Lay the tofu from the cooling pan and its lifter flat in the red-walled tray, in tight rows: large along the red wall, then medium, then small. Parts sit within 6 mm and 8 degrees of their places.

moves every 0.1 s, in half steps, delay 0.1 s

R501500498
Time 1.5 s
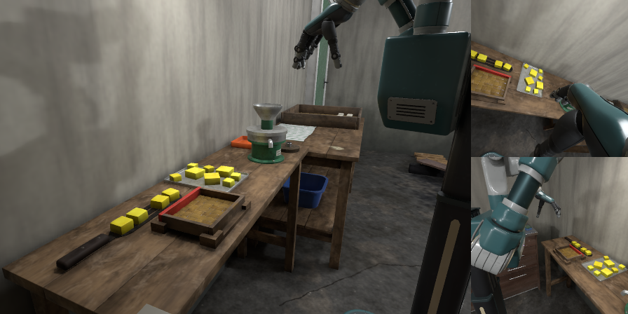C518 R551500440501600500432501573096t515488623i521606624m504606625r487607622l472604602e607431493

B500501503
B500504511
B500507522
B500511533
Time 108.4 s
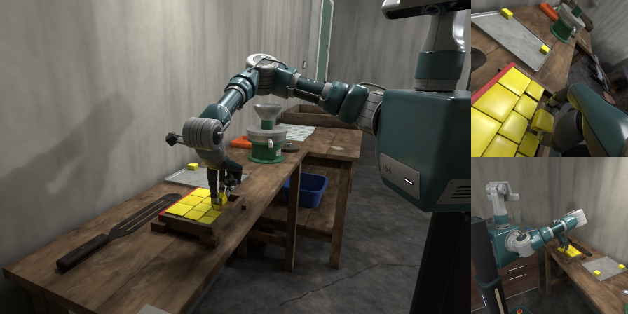C518 R491586431501600499544500590031t514520624i524566626m506568626r490541561l479540555e520506470

R504512498492510477500
R503518500497506488500
R503516500
R499506502
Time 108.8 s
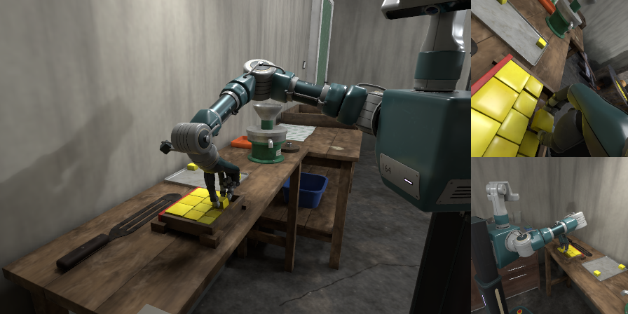C518 R491589431513599495549498587031t514520624i524565626m506568626r490541561l479540555e519510470

R497502500
R498504499
R502506497502500504500
R508506496507500515500
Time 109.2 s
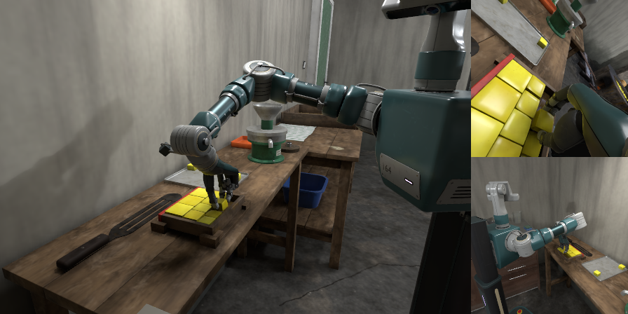C518 R491590431512599495549498587031t514520624i524565626m506568626r490541561l479540555e518511470

R510504497502500521500
R512502501491500523500
R510502507480500520500
R509504509476502517500
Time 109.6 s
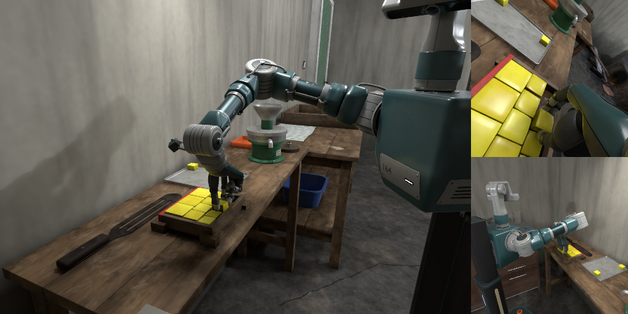C518 R492591431498600493548507587031t514520624i524565626m506568626r490541561l479540555e520510473

R507504507472502515500
R507506507473500513500
R506508505479500509500
R504508498489500505500
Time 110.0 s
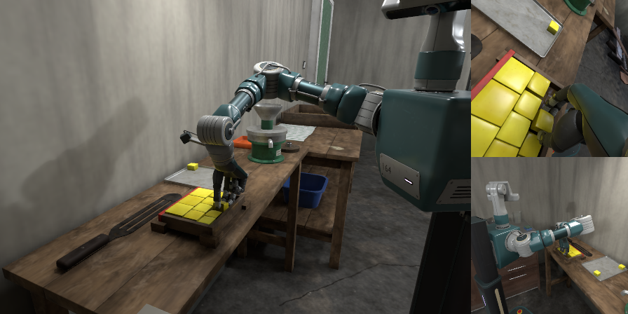C518 R492592433488596474547528584031t514520624i524565626m506567625r490541561l479540555e528511485

R502508494t500504500i500498499
R503508492t500501500i500501500m500501500
Rt500499500m500501500
Rt500498500i500502500m500502500
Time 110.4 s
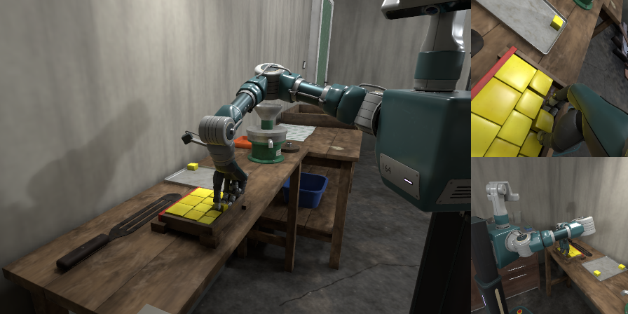C518 R492593432487595472547531583033t514519625i524566626m507568625r490541561l479540555e529512487

Rt500498500i500502500m499503500
Rt500497500i500503500m499504500
Rt500497500i500503500m499505500
Rt500499500m499505501
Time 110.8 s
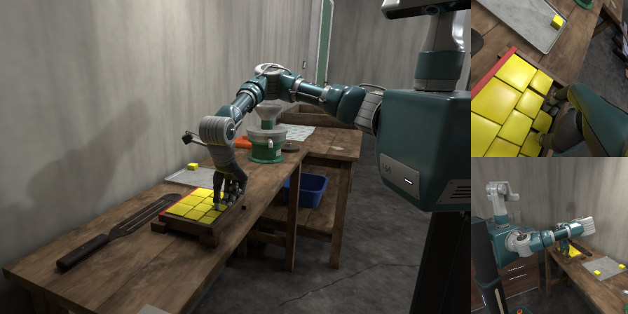C518 R492593432487595471547531583037t514516625i524569626m506569625r490541561l479540555e529512487

Rt500502500m499505501
hold
Rm499504500
Rt500501500
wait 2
R501498496500496500500
R496496492500492500500
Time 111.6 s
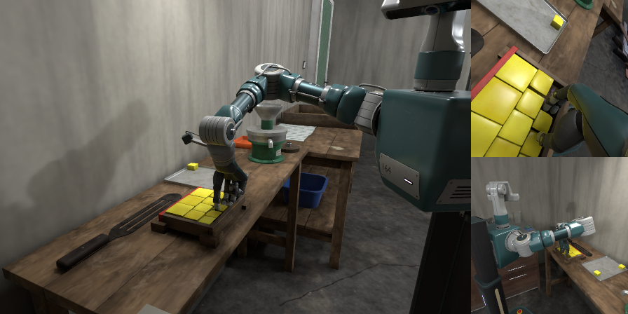C518 R492593432487595471547531583039t514518625i524570626m506573625r490541561l479540555e529512487

R497496490500492500500
R499498492
Rm500499500
Rm500498500
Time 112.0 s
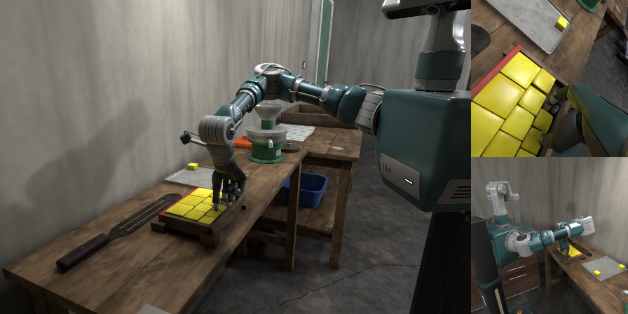C518 R491593431488595470542532585040t514518625i524570626m505576625r490541561l479540555e528512487

hold
Rm500498500
Rt500499500i500503500m501501500r500500501l500500501
R503498500t501498500i500508499m501504500r500500502l500500502
R503494502r500499503l500499503
R503472502i500504499m500502500r500500502e508482503
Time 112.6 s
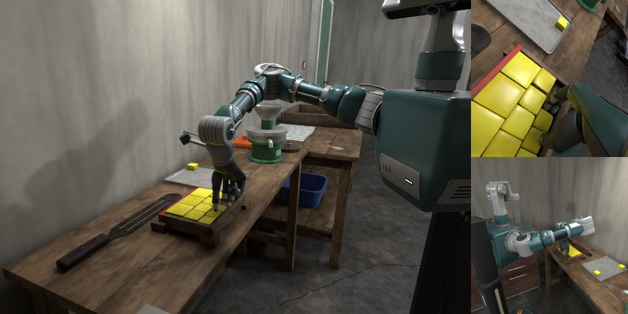C518 R491593431488595470543532585042t514517625i524574626m506575625r490541562l478540556e528512486

R503452500r500500502l501499502
R503450500r500500502
R500464507501498498500t500498500i500502500m500502500l500500501
R490478545504486498500t500492500i500508500m500508500l500500501
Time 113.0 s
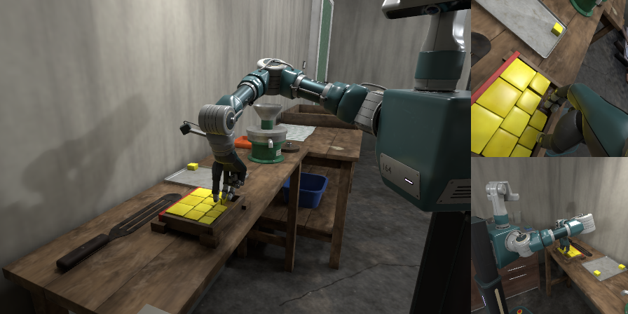C518 R491585431488595470543532585046t515516625i524578625m506577625r490540565l479539559e530508487

R478490585507472497500t500487500i500513500m500513500
R472498613511458498500t500484500i500516500m500516500
R471500622514450498500t500483500i500517500m500517500e546504546
R472500621516444499500t500484498i499514499m500516499
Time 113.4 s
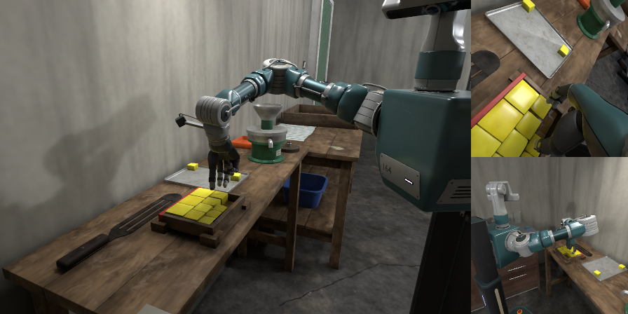C518 R487583447495596473526528592071t515504625i524591625m506590626r490540566l479539559e537509495

R472498618516440502500
R472498613518440503500i500504499m500505500
R474498612516440504500e561534549
R473498609515440506500e565544550
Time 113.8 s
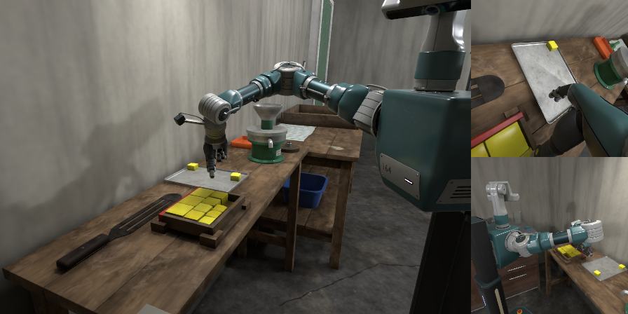C518 R481583473504598483486518597096t515488623i523605624m506606625r490540566l479539559e548511504

R475500610514440508500e572548547
R476500611515440511500
R477500614513440512500
R475498617511440513500
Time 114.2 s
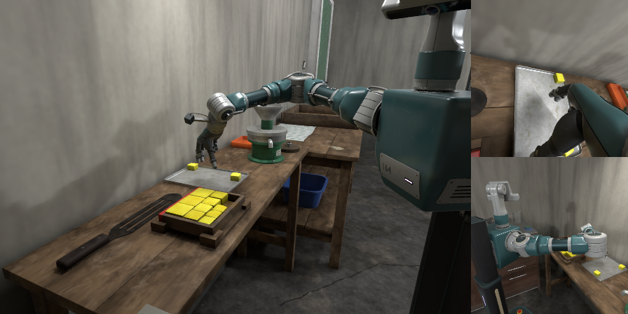C518 R475583496505600494445507583096t515488623i524606624m506606626r490540566l479539559e562520514

R474502622511440513500
R473512619508446513500
R476526608506454512500
R484538577505468511500
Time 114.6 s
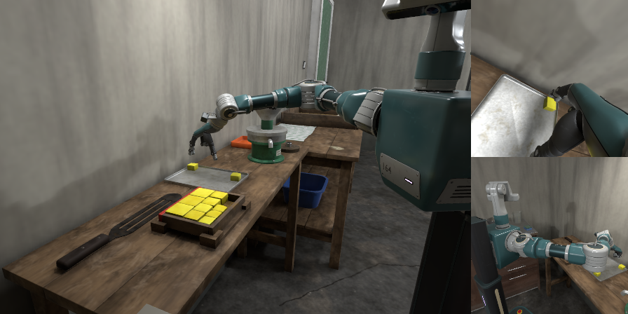C518 R469584522498600501416498554096t515488623i524606624m506606626r490540566l479539559e574526518

R492540541504480508500
R498526513504490505500
R500508503500496503500
hold
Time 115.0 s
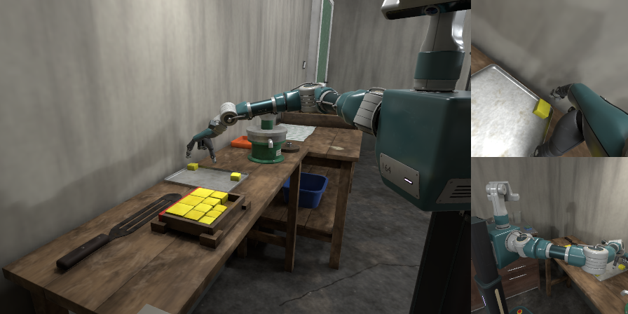C518 R466592533493600503408492539096t515488623i524606624m506606626r490540566l479539559e574528519

hold
hold
hold
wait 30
R497510498502500501500
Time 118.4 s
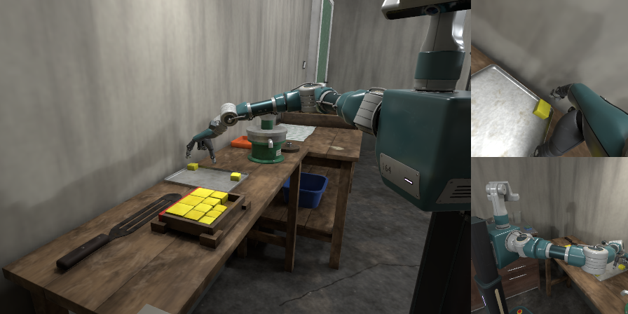C518 R466592534492600502408492538096t515488623i524606624m506606626r490540566l479539559e574528519

R491520499503500502500
R491528499
R496526499500500503500
R500522500
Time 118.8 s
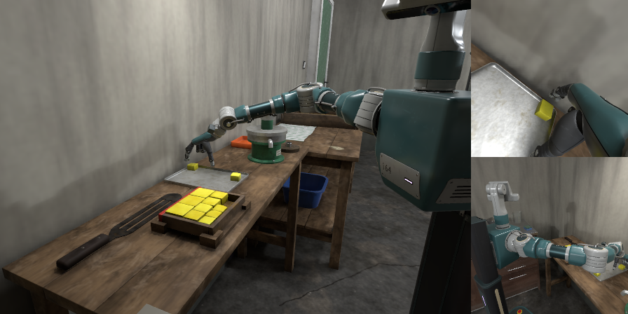C518 R464596534492600503408491538096t515488623i524606624m506606626r490540566l479539559e572528518

R501516498t500506502i500494502m500498500
R500506497500500500500i500494502m500495500
R498498499500500497500t500508501i500493501m500493500
R498496499498500496500m500490500
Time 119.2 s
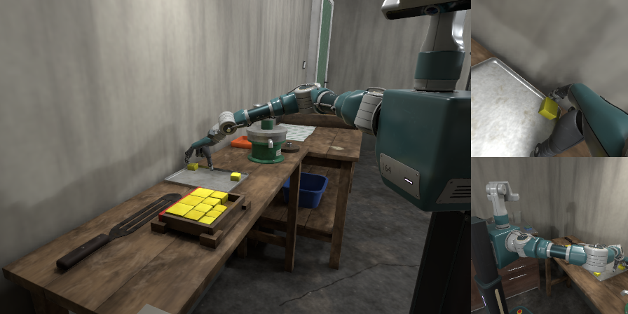C518 R464600534491600503408490538096t515492624i524602626m506604625r490540566l479539559e570528518

R500494497498500496500t500505500i500496500m500494500
R500494497498500496500t500509500i500492500m500491500
R498494499498500496500t500511500i500490500
R497496498498500496500t500511500i500491500m500489500
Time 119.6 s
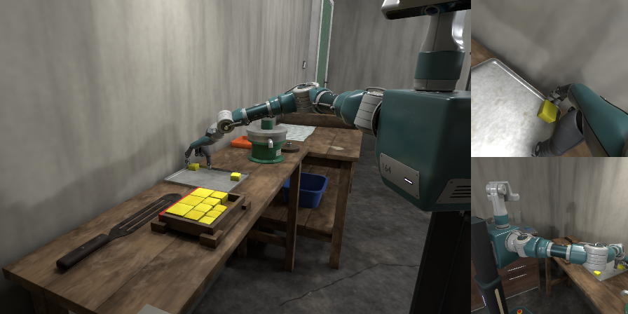C518 R463599534494600502408494538079t515500625i524595626m506594626r490540566l479539559e569528517

R498496496501500496500t500510500i500491500m500488500
R500496497501500496500t500510500i500490500m500488500
R500496500498500496500t500509500i500490500m500495500
Rt500502500i500496500m500495500
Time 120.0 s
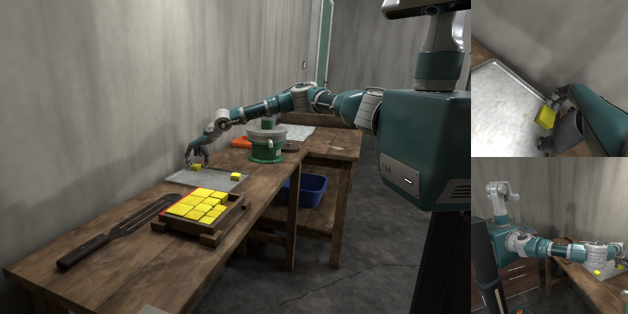C518 R462599534497600501408497538052t515513625i524582626m506580626r490540566l479539559e566527516

Rt500502500i500496500m500496500
Ri500496499m500498499
Rt500504499i500495499m500498499r500500498l500501498
R502498497t500504500i500494500m500495500r500500501l501500500
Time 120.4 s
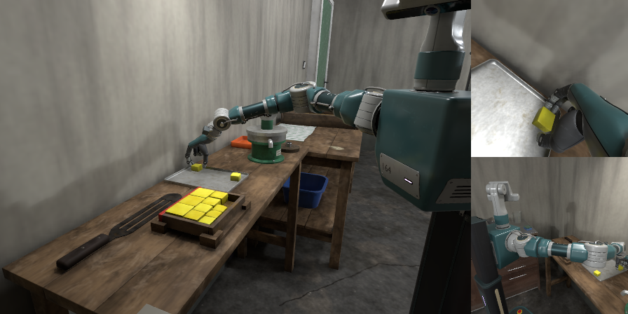C518 R462598534498600500408498538042t515517625i524575626m506575625r490540566l479539559e566527516

Rt500505500m500496500r500500501l500500501
Rt500504500i500495500m500496500
Rt500505500i500494500m500495500
Rt500499500i500499500
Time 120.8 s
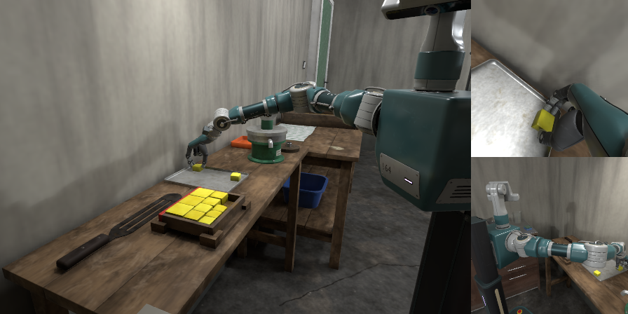C518 R462598534498600500408498538033t515522625i524570626m506571625r490540566l479539560e566527516

Rt500501499i499498499m500501500
R502498497t501506499i499497499m500500499r500500498l501500498
Rr500500497l501500497
hold
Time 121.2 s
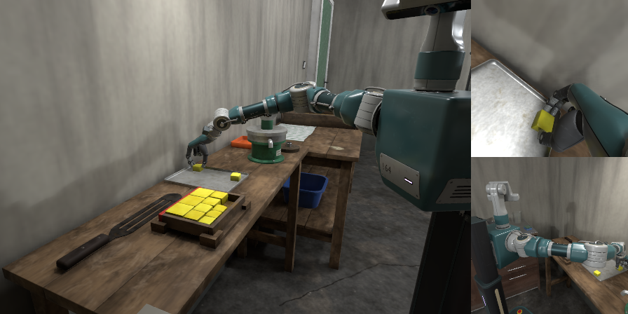C518 R462598534498600500408498538032t515521624i524568625m506570625r490540566l479539560e566527516

Rm500498500r500500497l500500498
R502484497l500501498
R504464495i500496499r500501498
R509444477500508500500
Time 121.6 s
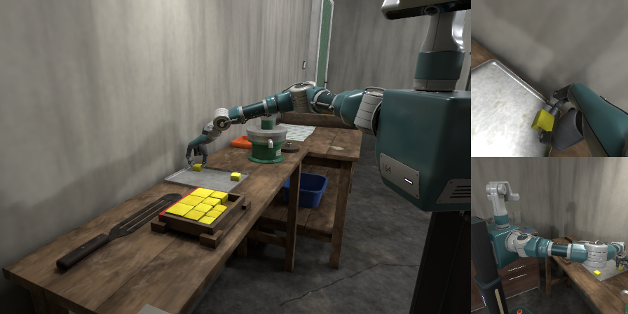C518 R462598534498600500408498538031t515522624i524569626m506570625r490540562l479539556e566527516

R519432450500522500500
R528440417500536500500
R534464394501548498500
R537486384501554498500
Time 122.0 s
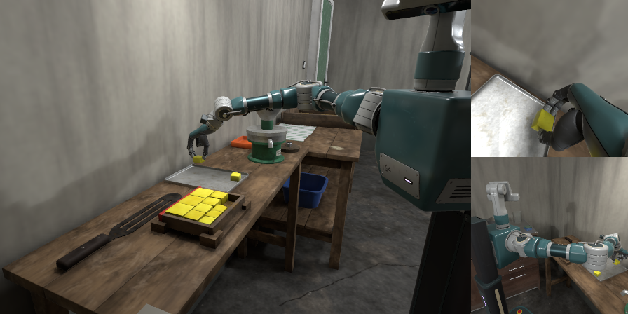C518 R466586525498600500414498551031t515522625i524568626m506569625r490541561l479540555e571525518

R535494383500558500500e459480485
R538498386500560500500
R538498389500560497500
R537502391500560497500
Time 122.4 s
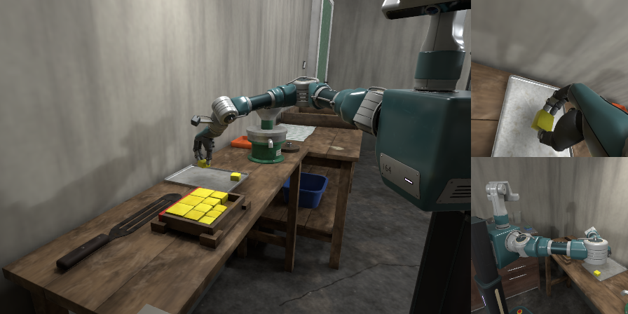C518 R473584501498600501441498581031t515522625i524568626m506569625r490541561l479540555e564522515

R536502393500560497500
R536500393500560497500e414478445
R537500391497560498500
R538500386498560499500e421478435
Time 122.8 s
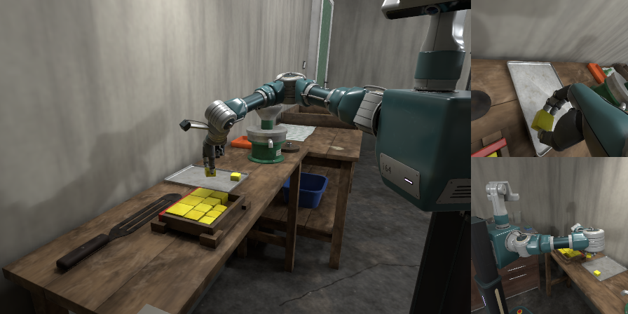C518 R481584479500600501481499598031t515522625i524568626m506569625r490541561l479540555e548518506

R541502382498560496500e420464420
R539500380498556496500e428460416
R540502383498550499500e438466416
R535506400498540499500e453480432
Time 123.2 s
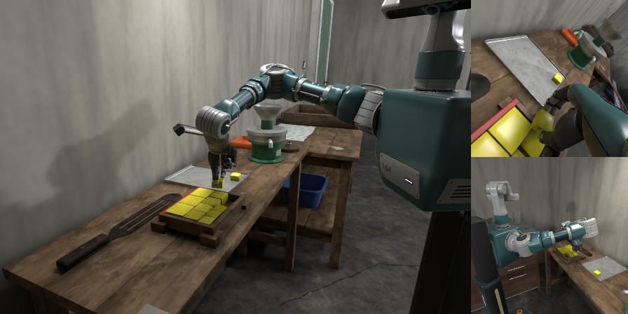C518 R489584456500600500523500597031t515522625i524568626m506569625r490541561l479540555e532511491

R528510424500528497500e464496447
R518510451498516496500
R509506477498506499500
hold
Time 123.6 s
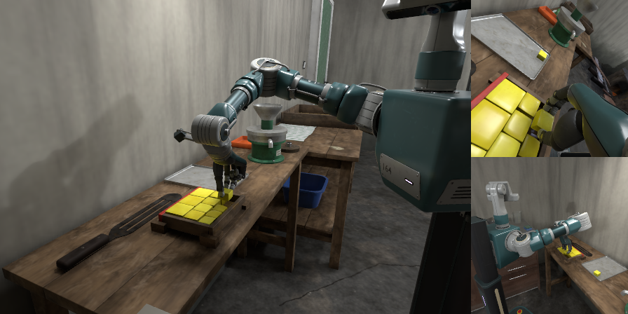C518 R494585440501600501543499590031t515522625i524568626m506569625r490541561l479540555e524509479

hold
R502498497498500499500
hold
hold
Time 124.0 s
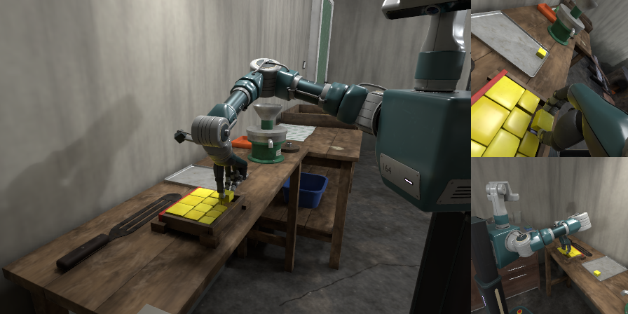C518 R494586439501600500543500590031t515522625i524568626m506569625r490541561l479540555e524509479

R500500500495504486500
R497502500490506473500e491506489
R497510500492504477500
R500514500e494496488
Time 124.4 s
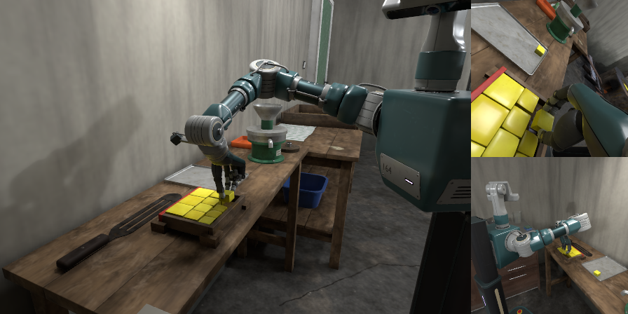C518 R494586439511599496546499589031t515522625i524568626m506569625r490541561l479540555e523510478

R500510500
R497500500
R497502500
R501506498500500503500
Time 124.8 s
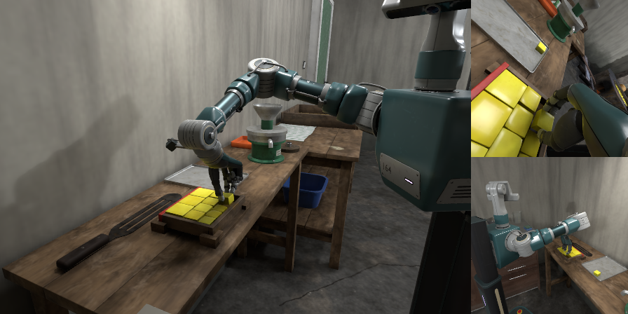C518 R494588439515599495546498589031t515522625i524568626m506569625r490541561l479540555e522509476

R505506496505500511500
R511504495507500517500
R511504498499500522500
R512504501490502520500
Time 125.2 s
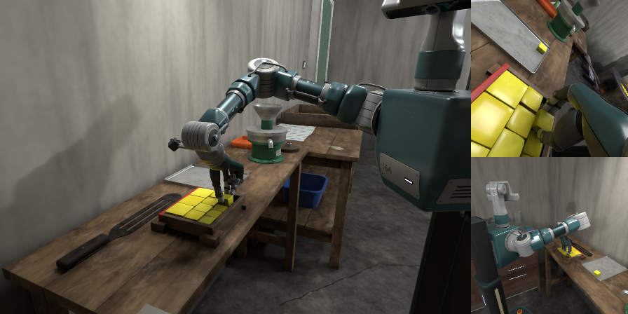C518 R494589439508600497546499589031t515522625i524568626m506569625r490541561l479540555e523509477

R509504504483502517500
R507506507481500513500
R505506506480500510500e530518547
R505506506481500509500
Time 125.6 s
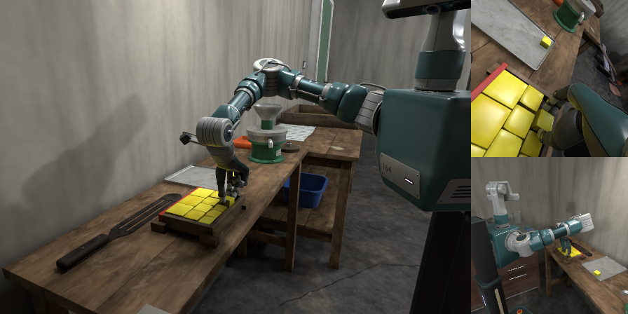C518 R495591440496599487546514588031t515522625i524568626m506569625r490541561l479540555e528509485

R504508501488500506500
R502508497t500504499i500498500
Rt500501500i500499500m500499500
Rt500499500i500501500m500501500
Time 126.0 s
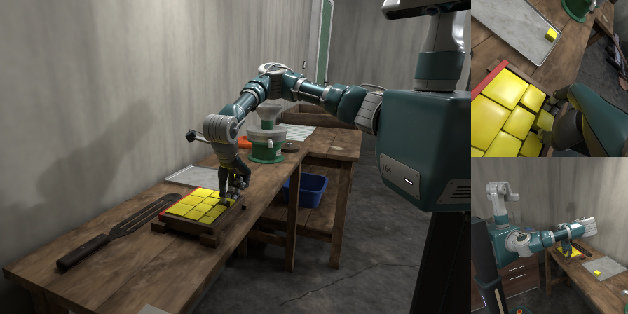C518 R495592440492597478545524586031t515522625i524568626m506569625r490541561l479540555e532512490

Rt500499500i500501500m500502500
Rt500498500i500502500m500502500
Rt500497500i500503500m500503500
Rt500498500i500504500r500500501l500500501
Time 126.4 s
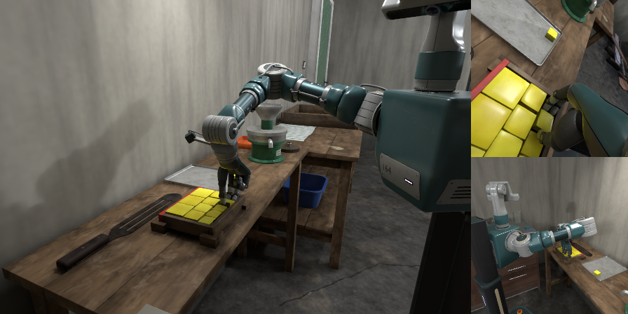C518 R495593440492597478545523586035t515521625i524570626m506571625r490541561l479540555e532512490

Rt501500500r500500502l500500502
Rr500499503
Rt500501500i499500500r500500502l500500502
Rr500500502
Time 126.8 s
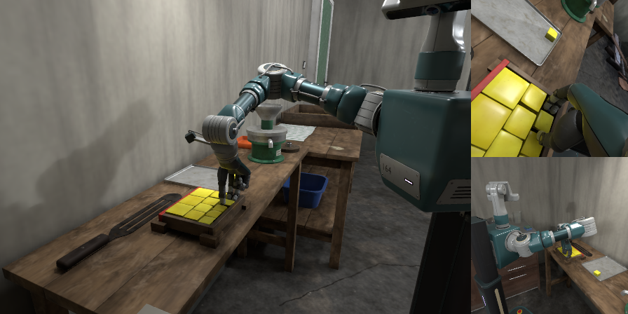C518 R495593440492597478545523586039t515519625i524574626m506573625r490541563l479540557e532512490

Rr500500502
Rl500499501
hold
R499498494499500502500
R497498490499498504500
R497498490l501500501
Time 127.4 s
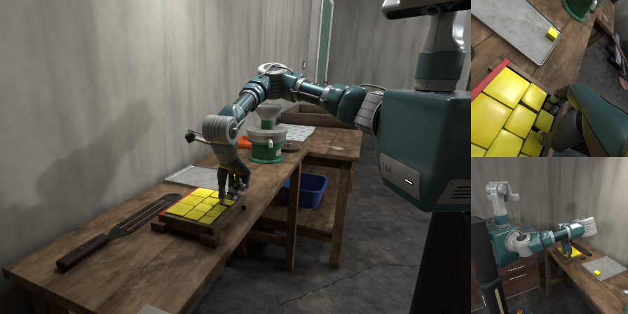C518 R495592440491597477545524586038t515520625i523573626m506573625r491540566l478539559e532512490

R499498492
hold
hold
R501500498
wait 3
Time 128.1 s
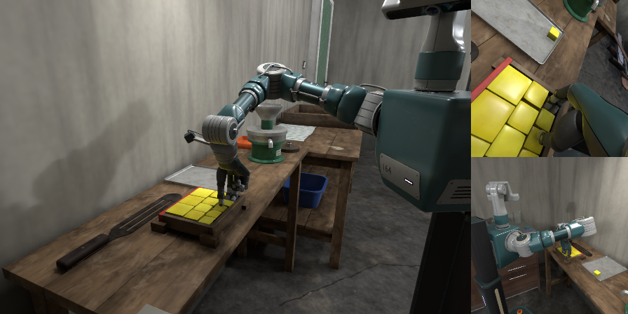C518 R494592438490597478544524586039t515520625i523573626m506574625r491540566l479539560e531512489

R503498502t500497500i500504500m500504500
R505494504
R503476502m500503500
R503462500
R503464502
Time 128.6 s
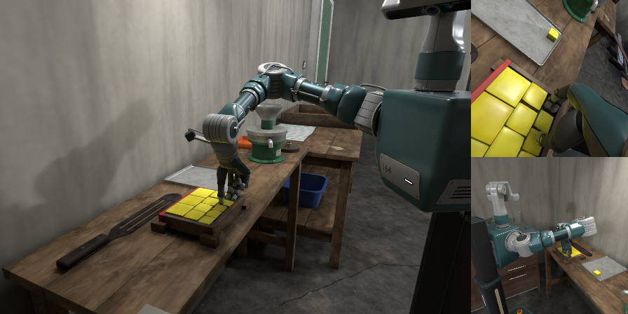C518 R494591439490597478544525586045t515517625i523577626m506577625r491540566l479539560e532511490

R504476515500498500500
R506488546503482500500
R509496576506462499500
R511498587508450499500e559506555
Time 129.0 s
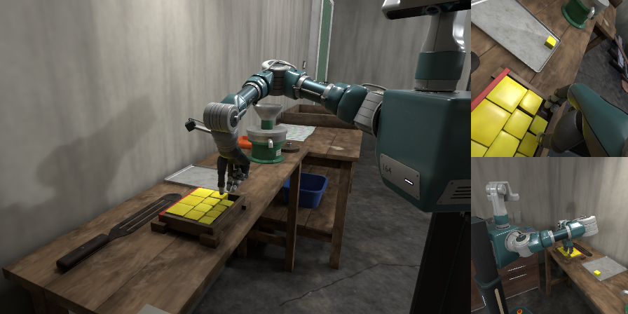C518 R495585444491597478540524589045t515517625i523577626m506577625r491540566l479539560e536510494

R510498581510446497500e560506551
R509498573511444498500e559508545
R508500567510442500500
R508500565510442503500
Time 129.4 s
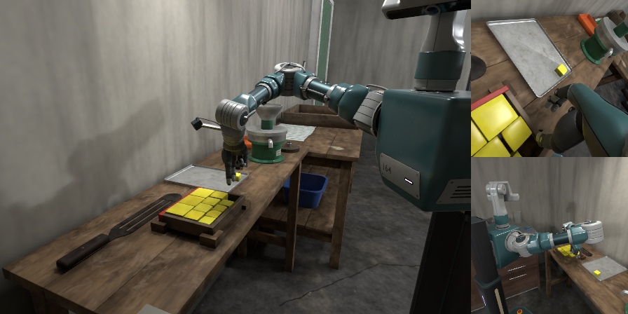C518 R497585462501598481503519598045t515517625i523577626m506577625r491540566l479539560e548511505

R508500565510442503500e581544551
R509498563509442504500e589552547
R510498564509444504500e596560542
R512498563508444506500
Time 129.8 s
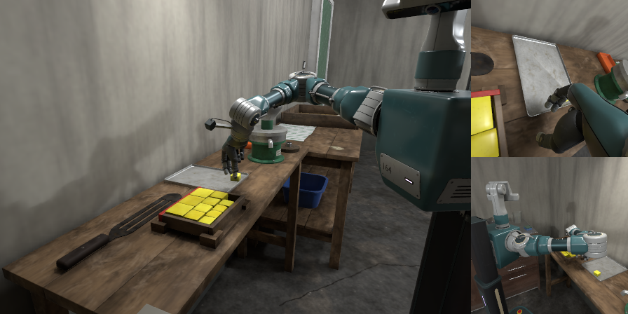C518 R498585476505599489462512592045t515517625i523577626m506577625r491540566l479539560e565519515

R512500565508444506500
R511500567508442506500
R510502571505442506500
R512508575505444506500
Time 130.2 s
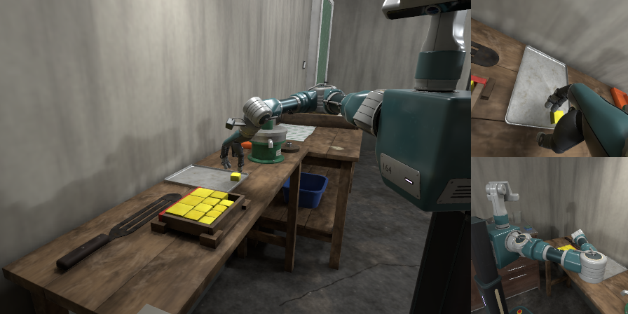C518 R500585490504600496428506569045t515517625i523577626m506577625r491540566l479539560e586531521

R512516575504448508500
R511524560503460507500e566534491
R508528540502474504500e540528492
R504520518502486504500e521512495
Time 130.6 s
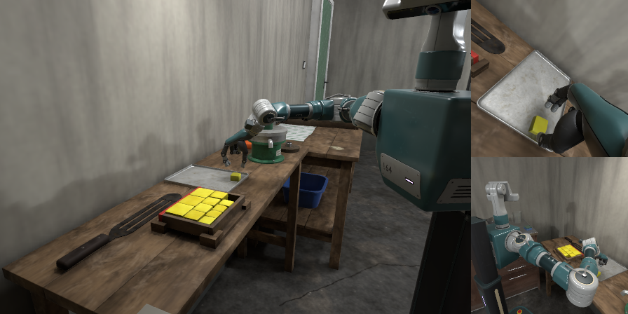C518 R502588506501600499408501539045t515517625i523577626m506577626r491540566l479539560e604540520

Re511502498
hold
hold
R500518497
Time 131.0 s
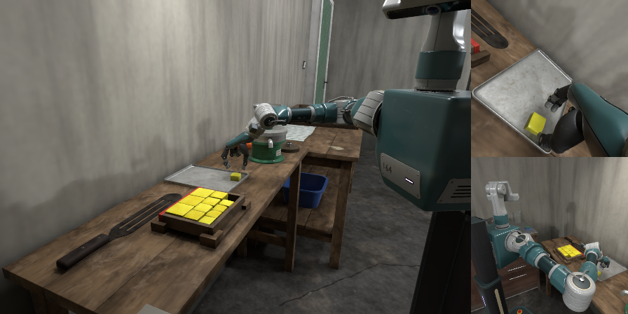C518 R502591508499600500405499533045t515517625i523577626m506577625r491540566l479539560e607541519

R498536496
R500540497
R501530498
R501516498500500500500
